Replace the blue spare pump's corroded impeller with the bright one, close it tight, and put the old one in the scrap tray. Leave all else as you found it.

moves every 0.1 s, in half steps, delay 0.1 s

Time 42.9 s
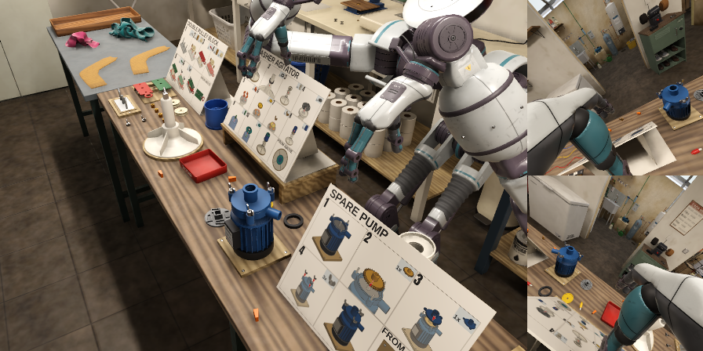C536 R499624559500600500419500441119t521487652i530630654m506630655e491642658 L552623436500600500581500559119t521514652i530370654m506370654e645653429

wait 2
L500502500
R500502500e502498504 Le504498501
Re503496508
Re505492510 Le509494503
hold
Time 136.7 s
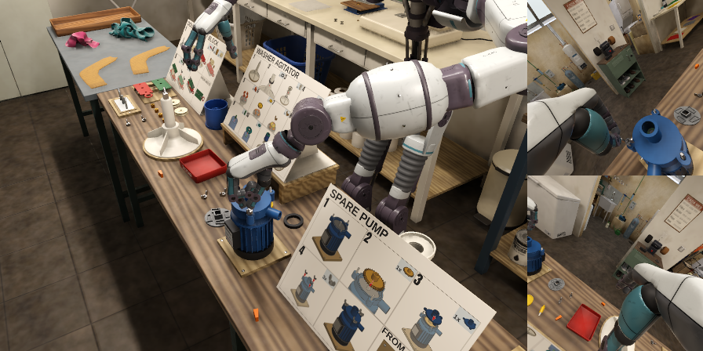C536 R459623573500600500419500441119t521487652i530630654m506630654e473595701 L486659447491600498599509514000t521449652i525432654m509446587e628579453

Lt500504501i499498501m500500499
L499498499t500500501i500501501m500499508
Lt500499501i500502501
Lt501500500i501502499
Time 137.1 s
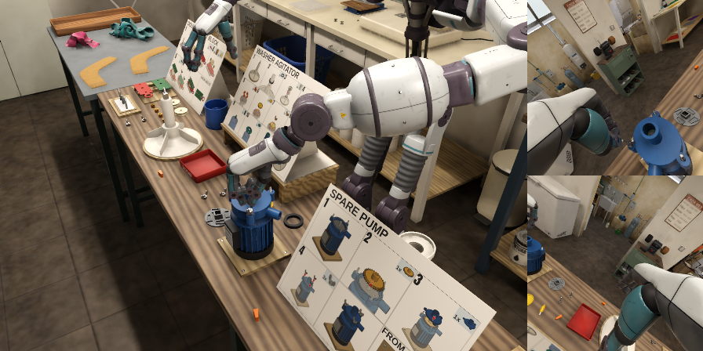C536 R459624573500600500419500441119t521487652i530630654m506630654e473595701 L486658448491600499599509514000t521451653i525432655m509446589e628578453

L501492499500510497500t501494498i501507497m500500499
L500482500500522494500t502489496i502512496m500501496
L499476499500530492500t501488496i502512496
L497478500501532490500m500500496
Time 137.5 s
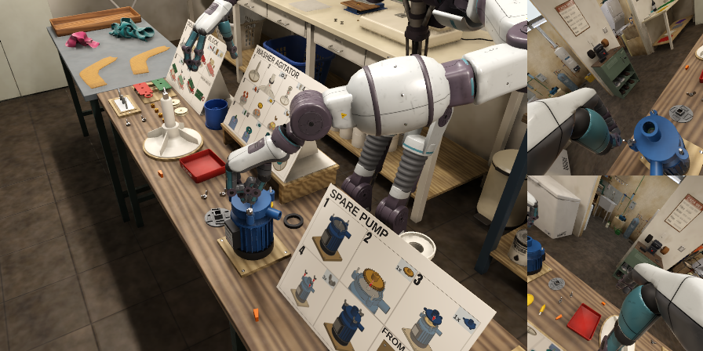C536 R459623573500600500419500441119t521487652i530630654m506630654e473595701 L487655448494600499600506504000t521450653i525435655m509446590e627578453

L497480500503532491500m500500496
L499478501501530493500m500500496e479500502
L500482500500520494500m500500496
L500492500500508497500m500500496
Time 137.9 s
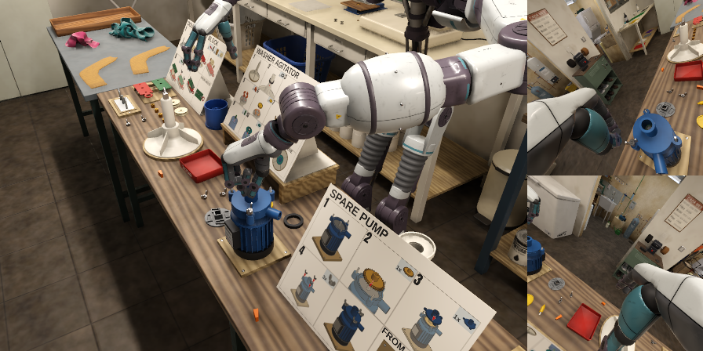C536 R459624573500600500419500441119t521487652i530630654m506630654e473596701 L487651448499600500598501482000t521450653i525435654m509446585e623579453

Lm500500496
Lm500500497
Lm500499497
hold
Lm500498499
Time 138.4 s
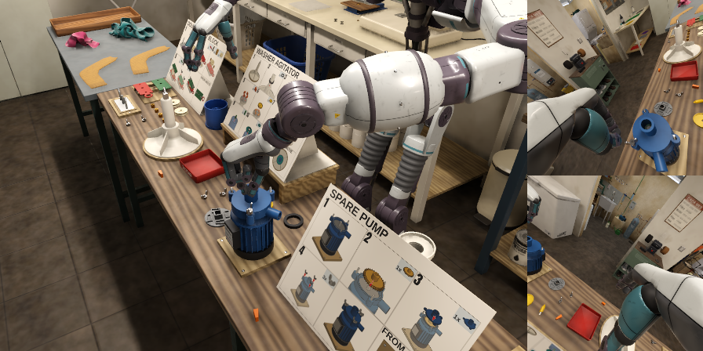C536 R459624573500600500419500441119t521487652i530630654m506630654e473596701 L487651448500600500598500481000t521450653i525435654m509445579e622578453

hold
L500502500
hold
hold
hold
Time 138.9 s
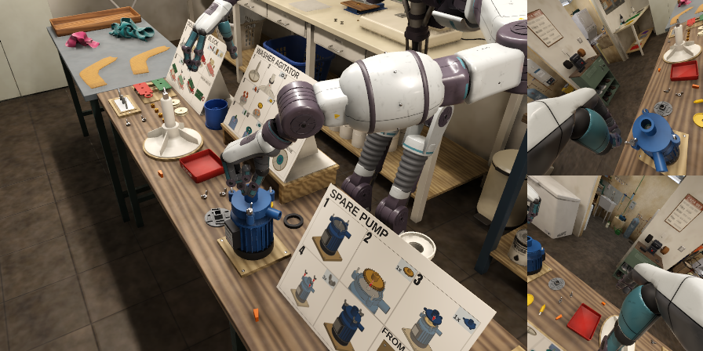C536 R459624573500600500419500441119t521487652i530630654m506630654e473596701 L487651448500600500598500481000t521450653i525435654m509444579e622578453

Lt502493498i500505498
Lt520484496i499484503m500504511
Lt545468484i497441499m498492551
Lt555454468i505409481m497437575
Lt538449455i512414467m498368536
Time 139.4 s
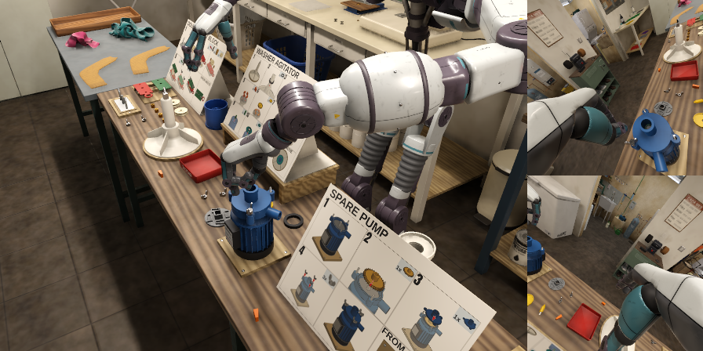C536 R459624573500600500419500441119t521487652i530630654m506630655e473596701 L487651448500600500598500481000t555429645i523396658m508446614e622578453

Lt512452452i511450470m500383499
Lt498470468i508482484m501438476
Li503495494m500487489
L500500500t496502502i497515513m499508506
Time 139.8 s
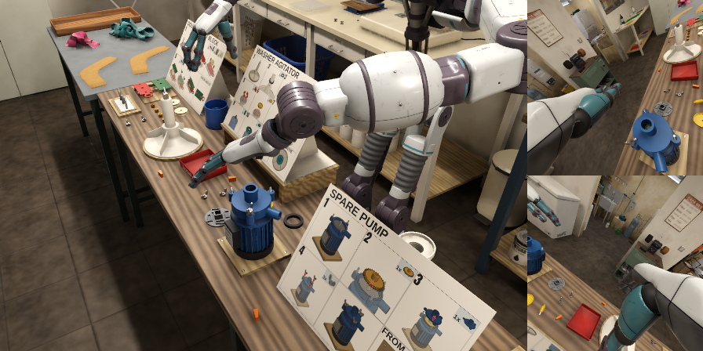C536 R459624573500600500419500441119t521487652i530630654m506630655e473596701 L487651448500600500598500481031t579375592i536328625m506319634e622578453

Lt494519513i489555532m499560522
Lt484537517i491592530m501611496
Lt470550509i495588514m503605455
Lt463548496i499553500m503561439
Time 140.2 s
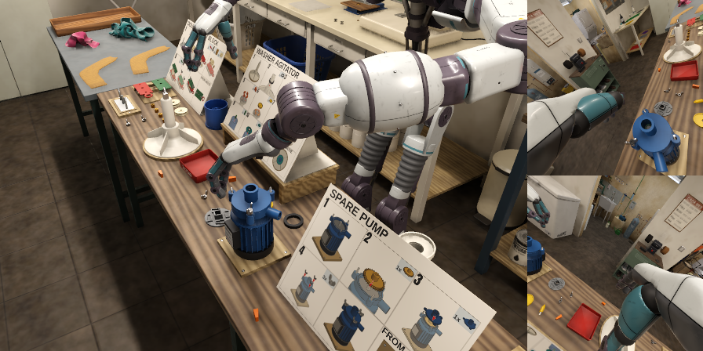C536 R459624573500600500419500441119t521487652i530630654m506630654e473596701 L487651448500600500598500481000t565401608i525399659m506411646e622578453

Lt473534492i500520497m502517462
Lt486517495
Lt490505495i501504499m500501497
L503504500500504500500t496502497
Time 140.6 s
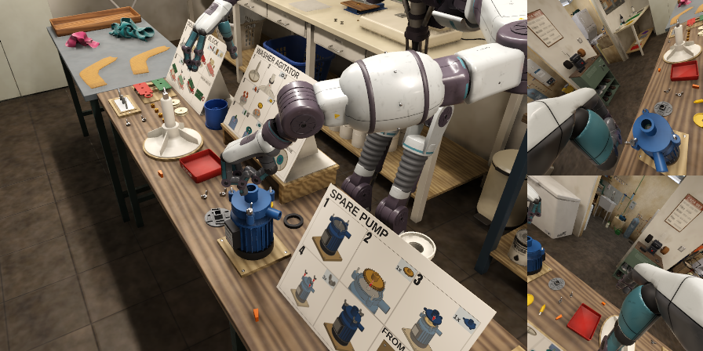C536 R459624573500600500419500441119t521487652i530630654m506630655e473596701 L487651448500600500598500481000t534443602i525432656m509446594e622578453

L510518501500516500500t497502498i500503499m500500499
L517532502500528500500i500503499
L517538500500532500500i500504499
L513538498500532500500
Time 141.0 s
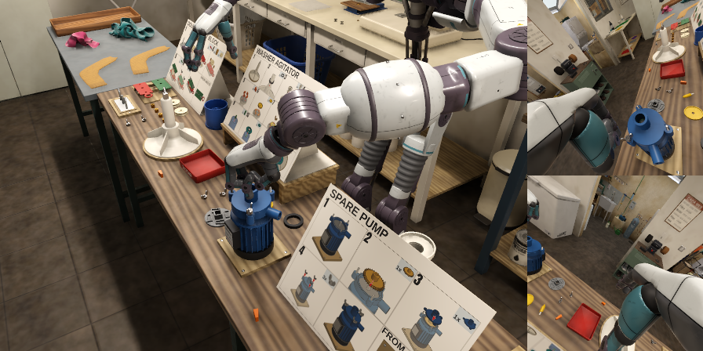C536 R459624573500600500419500441119t521487652i530630654m506630655e473596701 L490656448500600500594500465000t530445600i525438654m509446593e622584453

L508542500500530500500
L507544501500524500500e482526508
L503540500501514499500i500501500
L500528500
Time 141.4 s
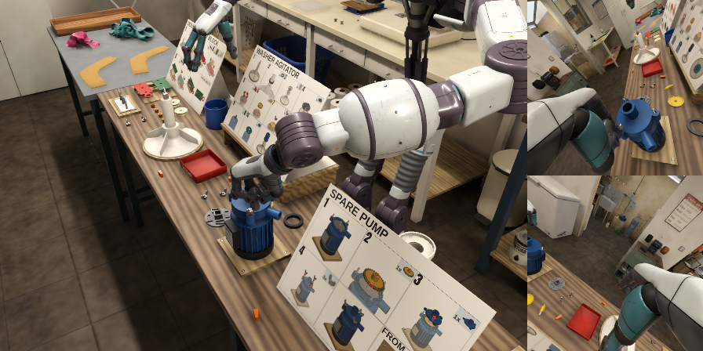C536 R459624573500600500419500441119t521487652i530630654m506630655e473596701 L491664448500600500587500450000t530446600i526440654m509446593e620589454

hold
L500506500
Li500501500
hold
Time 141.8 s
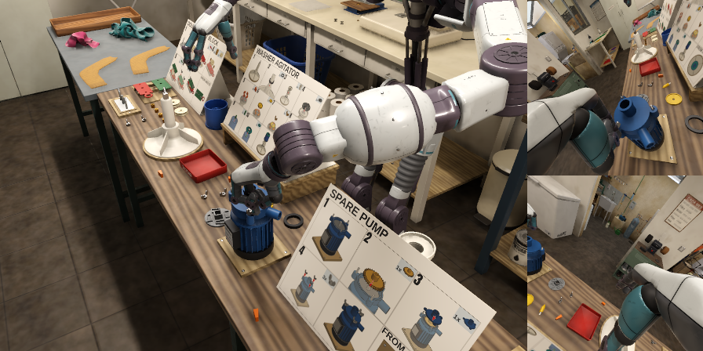C536 R459623573500600500419500441119t521487652i530630654m506630654e473595701 L491667448500600500586500449000t530446600i526440654m509446593e618591455

Li500501500
Li500501500
L499500513i500499500
L497500530i500499500
L485498536i500499500
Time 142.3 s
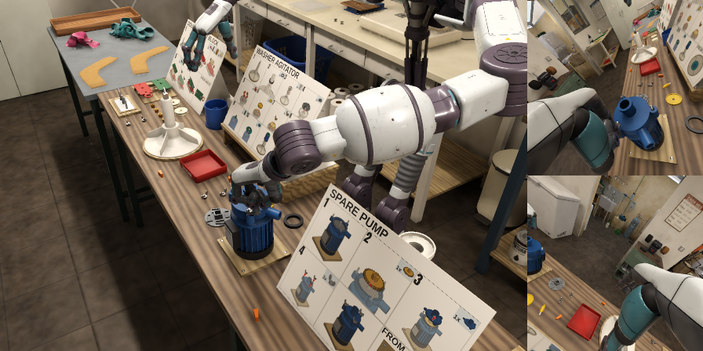C536 R459624573500600500419500441119t521487652i530630654m506630654e473595701 L491667449500600500586500449000t530446600i526441653m509446593e619591455

L471498530
L458498515i499497501
L451498503i499492503e454498511
L450498486499500501500t500497499i498488504
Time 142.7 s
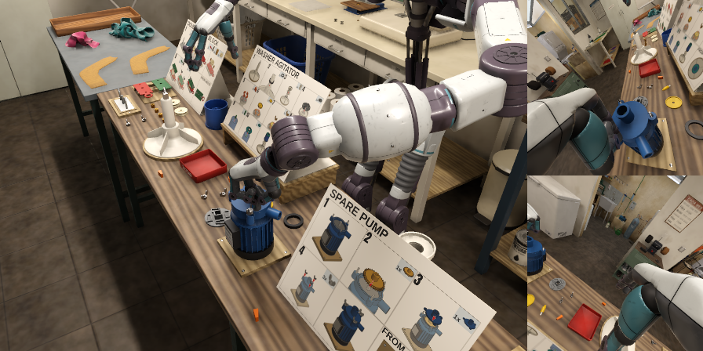C536 R460623572500600500420500441119t521487652i530630654m506630654e473596701 L489667452501600501586500449000t530449601i528452649m509446593e615591456

L458498469i497483507
L481510471i496482507
L515512467t500498499i499494502
L538496481i500502499
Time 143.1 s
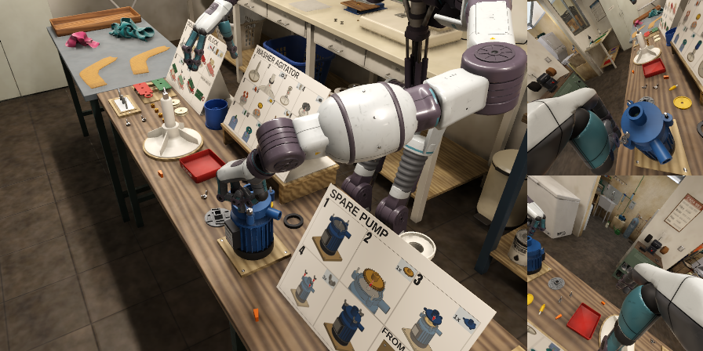C536 R458624573500600500419500441119t521487652i530630654m506630654e473596702 L482667449500600500586500449000t530446600i525437655m509446593e610592457

L548492502i501504499
L537498524
L524502536i503517496e527490492
L508506546i504522495e508490497
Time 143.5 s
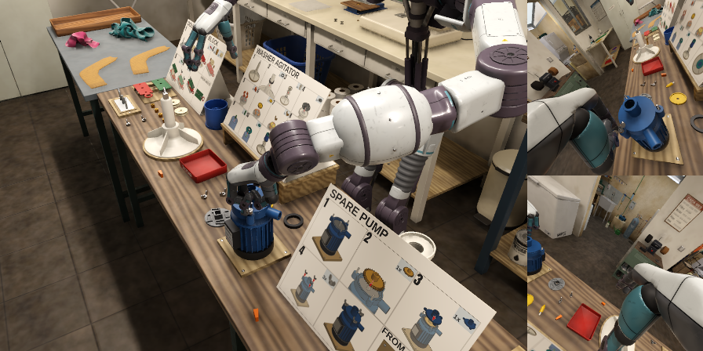C536 R459623573500600500419500441119t521487652i530630654m506630654e473595702 L489666447499600499586501450000t530446600i523422658m509446593e617591455

L498504548i504525494
L484496523i503522493
L469496501i501511496
L466504481i500501500
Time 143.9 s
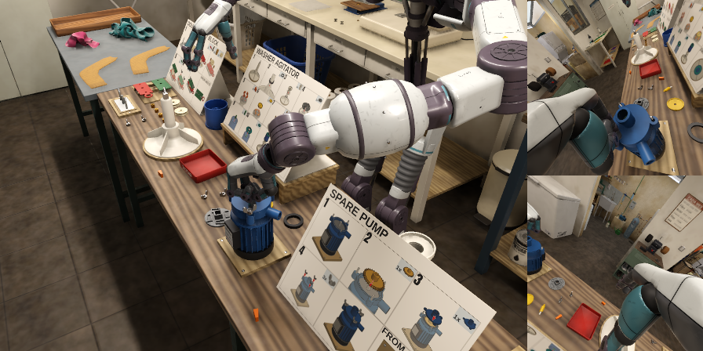C536 R459623573500600500419500441119t521487652i530630654m506630655e473595701 L488666454500600499586500450000t530446600i526444652m509446593e617590456

L474508470i499495502
L493502463i499496501
L516500466
L532496475e524494492
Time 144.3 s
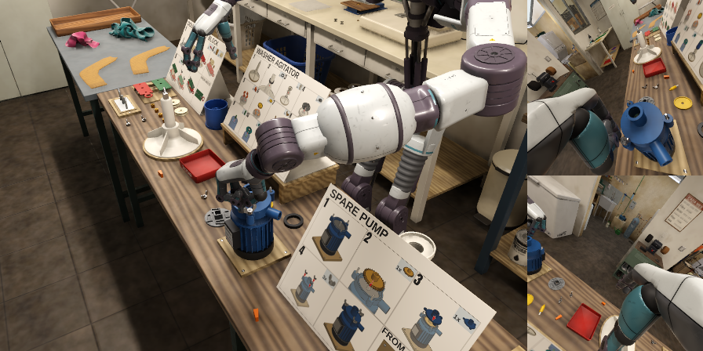C536 R458624573500600500419500441119t521487652i530630654m506630654e473595701 L483667448500600500586500449000t529446600i526440654m509446593e611592457

L541498489i500499500e536490488
L534500510
L525504529
L505500538
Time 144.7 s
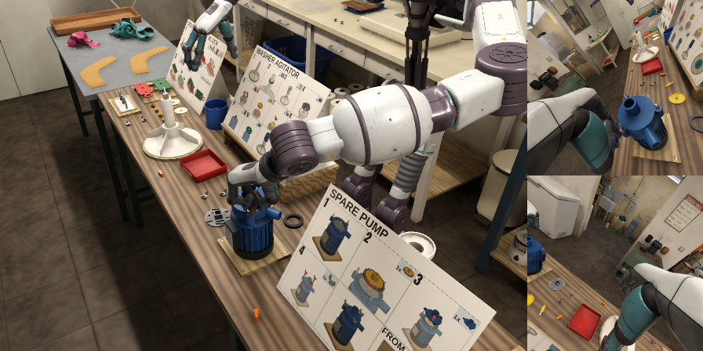C536 R459624572500600500419500441119t521487652i530630654m506630654e473596701 L490666447500600500586500449000t529446600i526441653m509446593e619591455

L490498537
L474498528
L464500512
L464502491e461500510
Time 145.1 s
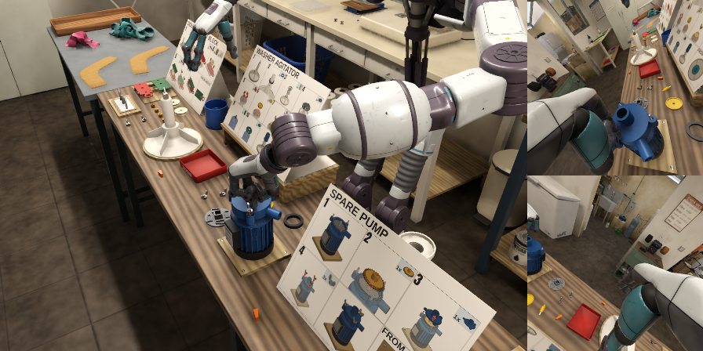C536 R459623573500600500419500441119t521487652i530630654m506630654e473595701 L487666454500600500586500449000t529447600i526441653m509446593e615591456

L470502477e463500509
L486500465i500498501e479502508
L503498465
L512498473i500499500
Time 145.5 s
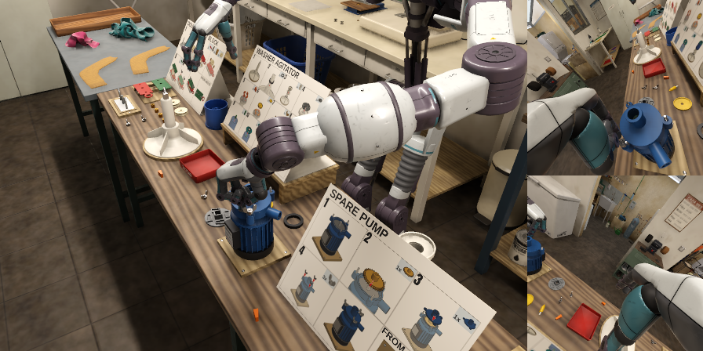C536 R458624573500600500419500441119t521487652i530630654m506630654e473596701 L482667450500600500586500449000t529446600i526441654m509446593e610591457

hold
L501502499
hold
hold
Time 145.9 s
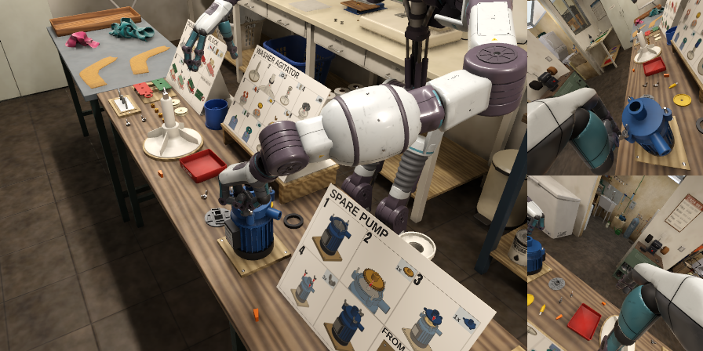C536 R459624573500600500419500441119t521487652i530630654m506630655e473595701 L484666447500600500586500449000t529446600i526441653m509446593e611592457

L500480500
L500452500
L503440500501492501500
L506452503501480501500e529466489
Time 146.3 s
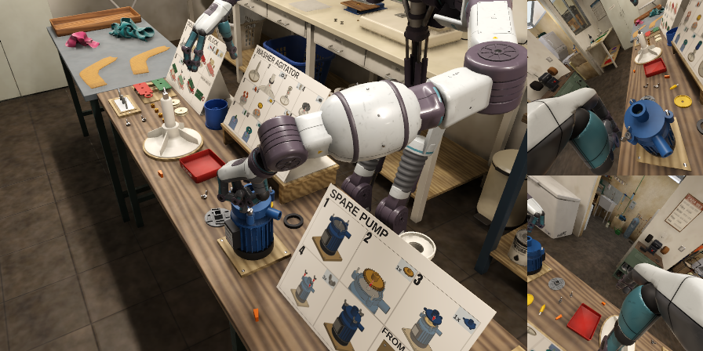C536 R458624573500600500419500441119t521487652i530630654m506630654e473595701 L484662446500600500586500449000t529446600i526441653m509446593e611590457

L509466503502472504500e541468486
L509472503502468504500e545470487
L513478504502470504500e542474488
L513480504502472504500
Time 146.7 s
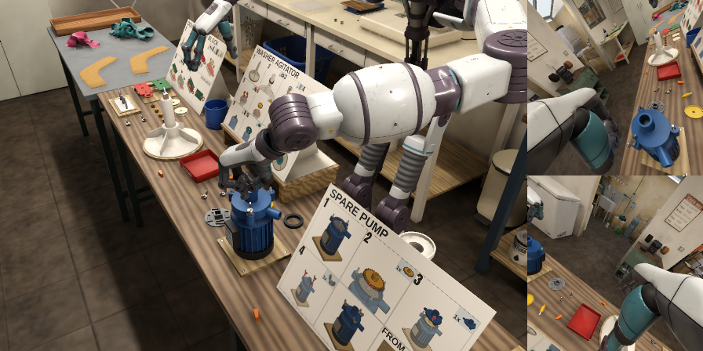C536 R459624573500600500419500441119t521487652i530630654m506630654e473595701 L485654447498600501594502465000t529446600i526441653m509446593e619583454

L509484503502480504500
hold
hold
L500504500
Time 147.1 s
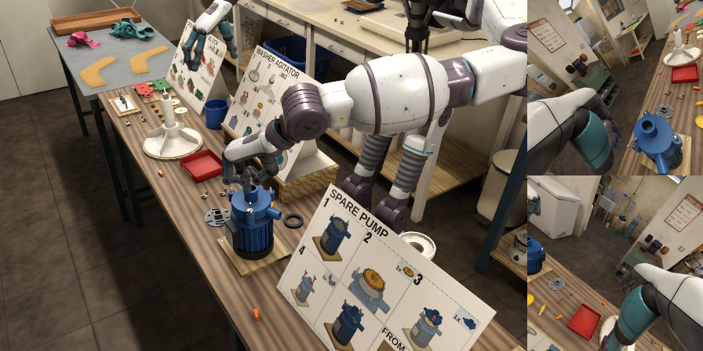C536 R459623573500600500419500441119t521487652i530630654m506630654e473595701 L487650448495600501598505479000t529446600i526441653m509446593e624579453

hold
Lt500498503i498493502
Lt498504527i497480505
Lt495528550i496456505
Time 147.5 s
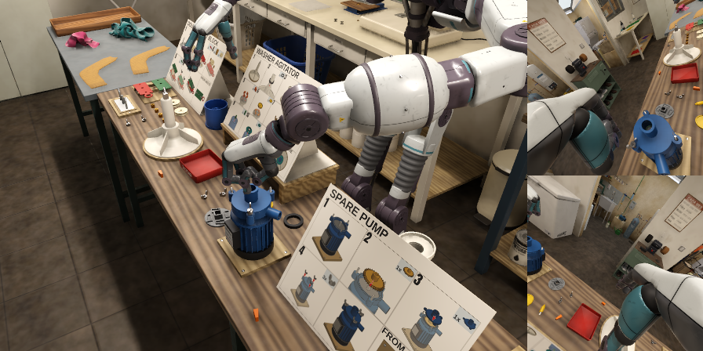C536 R459624573500600500419500441119t521487652i530630654m506630654e473596701 L487651448495600501598505479000t529446600i526440654m509446593e625580453

Lt492558547i497445500
Lt494561524i498450495
Lt498536504
Lt500515497
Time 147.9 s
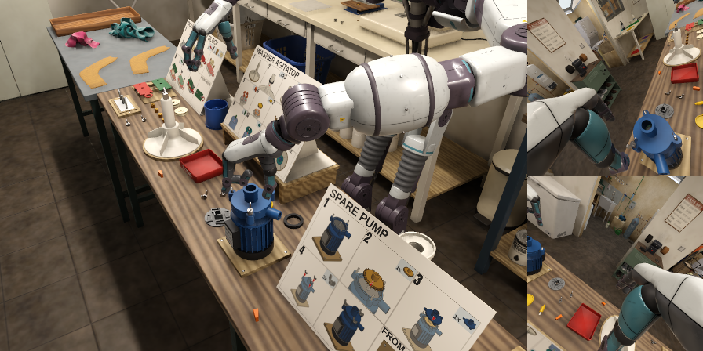C536 R459624573500600500419500441119t521487652i530630654m506630654e473596701 L487651448495600501598505479072t521504654i521378655m509446593e625580453

Lt500506498
hold
hold
hold
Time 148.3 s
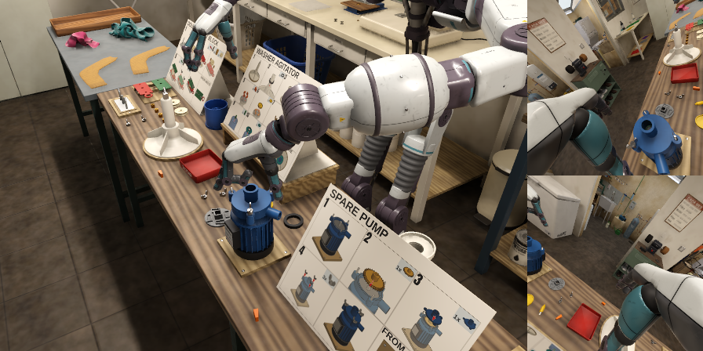C536 R459624573500600500419500441119t521487652i530630654m506630655e473596701 L487651448495600501598505479083t522513652i521372653m509446593e625580453

hold
L500504500500494500500t500493502i500502501
L500510500500488500500t500490501i500505501
L500512500500484503500t500488501i500508501
L500510500500484503500t500489500i500509500
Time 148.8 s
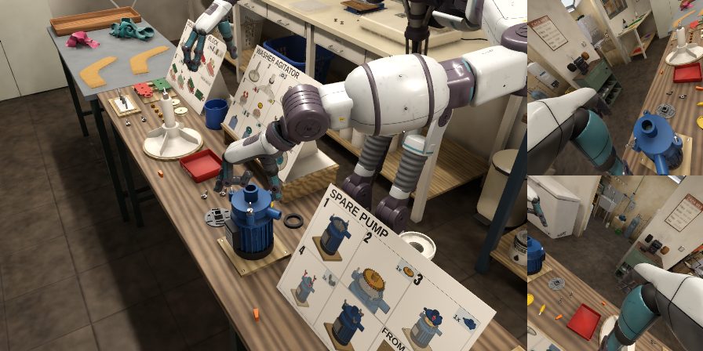C536 R459624573500600500419500441119t521487652i530630654m506630654e473596701 L487652448495600501598505483077t522508653i521375654m509446593e625579453

L501508501500486503500t500489500i500509500
L500508500500486503500t500489500i500510500
L500508500499484501500t500489500i500510500e504486498
L500510500499484501500t500489500i500511500e503484500
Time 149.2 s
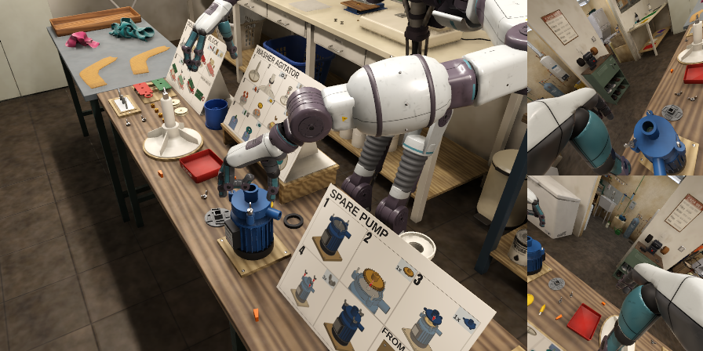C536 R459624573500600500419500441119t521487652i530630654m506630654e473596701 L487654448493600500600507496054t522492653i521389655m509446593e627578452

L500508500500484503500t500490500i500511500
L500508500500486503500t500490500i500511500
L503510500499488501500t499491500i500511500
L500508500499488501500t500491500i501510500
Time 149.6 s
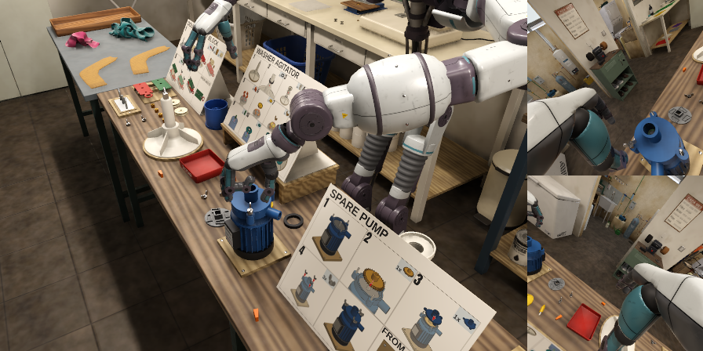C536 R459624573500600500419500441119t521487652i530630654m506630655e473596701 L487656448492600499599508507034t522479653i521403655m509446593e627576452

Lt500491500i501510500
Lt500491500i501511500
L500502500t500490500i501510500
Lt500497499i500504499
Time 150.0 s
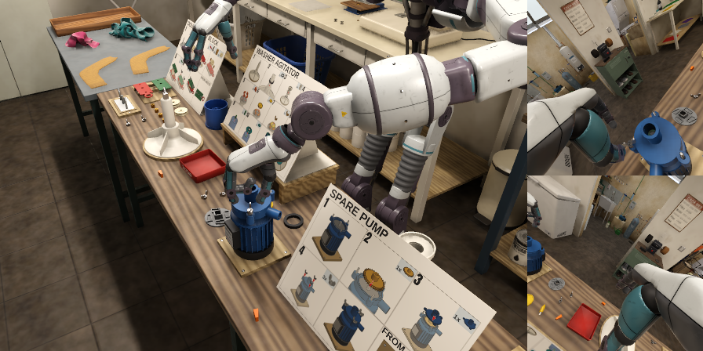C536 R459624573500600500419500441119t521487652i530630654m506630655e473595701 L487656448491600499599509511019t521470653i523414655m509446593e628576452

Lt501485496i502515496m500500497
Lt500499500i500502500m499500500
Lt500500501m500500501
Lt501495499i501504499m501500500
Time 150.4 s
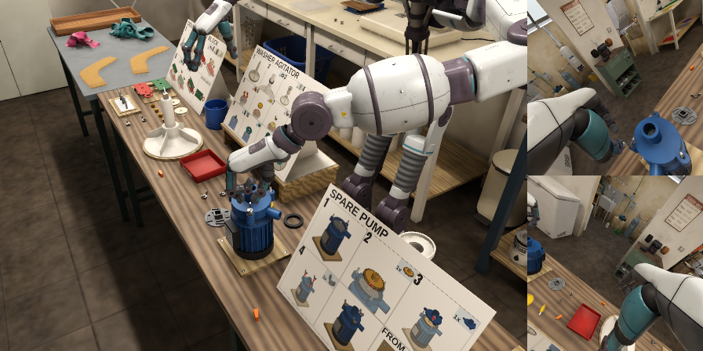C536 R459624573500600500419500441119t521487652i530630654m506630654e473595701 L487657448491600499599509511002t522458651i524427653m508446591e628576452

L500514500500496500500t503477492i504522492m501500496
L500538500500492500500t500498500i500501500m499500500
L499548501500492500500t499510503i498489504m499500502e490512502
L500540500
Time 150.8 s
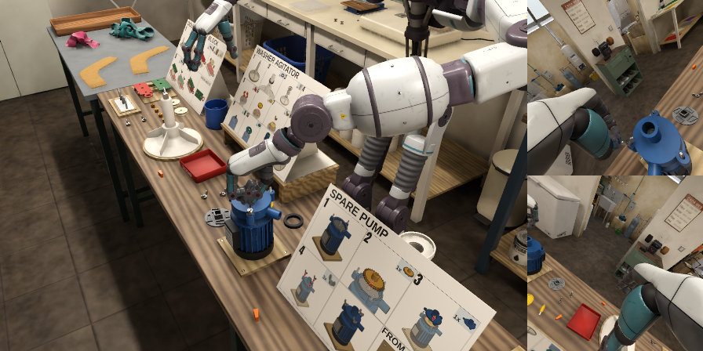C536 R459624573500600500419500441119t521487652i530630654m506630655e473595701 L487660448492600498599509513000t523451650i526434651m509446590e627577453

L499520499
L501510501
hold
hold
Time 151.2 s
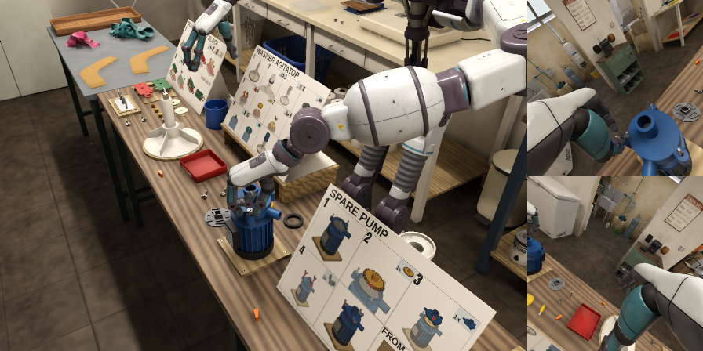C536 R459624573500600500419500441119t521487652i530630654m506630655e473595701 L486666448491600498598509515008t522462653i524422655m508446593e626579453

Lt500499500i500501500
Lt499496500i500504500
Lt500495500i501506500
Lt500495500i501506500
